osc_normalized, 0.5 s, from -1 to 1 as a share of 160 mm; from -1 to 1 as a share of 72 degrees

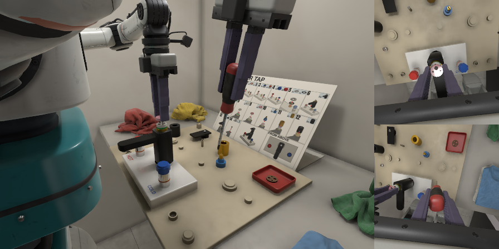R 395 -112 303, 0 21 -98, 0 -98 -21, 29. L 334 97 204, 0 0 -100, -1 -100 0, 30. Base. Camera 117 -397 382, 49 79 -36, 85 -53 -2

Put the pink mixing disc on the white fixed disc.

[0.000, 0.000, 0.000, 0.000, 0.000, 0.000, 1.00, 0.009, 0.005, -0.021, 0.000, 0.000, 0.000, 0.64, 0.000, 0.000, 0.000]
